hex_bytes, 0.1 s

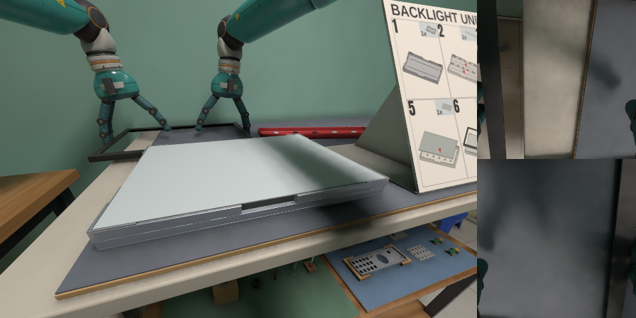R -45 125 480, -13 99 -4, 96 13 25, 126, tips 0 -75 146, 12 75 146, -12 75 146. L -274 123 420, 14 99 4, 95 -15 26, 126, tips 0 75 145, 12 -74 147, -12 -75 146. Base. Head -14 26. Camera 978, 0 44 90, 100 0 0

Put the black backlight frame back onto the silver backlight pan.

800800800800800800000800800800800800800800800800805803802800800800000800800800800800800800800800800800800800800
